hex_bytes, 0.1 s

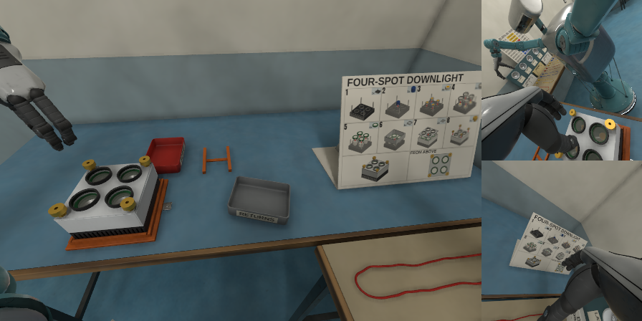R 349 104 197, 0 100 0, 47 0 88, 96, tips 15 -12 123, 21 106 124, 4 106 125. L -325 192 280, -1 100 0, -88 0 48, 43, tips 15 -18 124, 21 -75 126, 4 -76 126. Base. Camera 436, 0 66 75, 100 0 0

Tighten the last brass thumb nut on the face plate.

8008008008008008000008008008008008008008008008008008008008008007F18E7800800800800800800800800800800800800
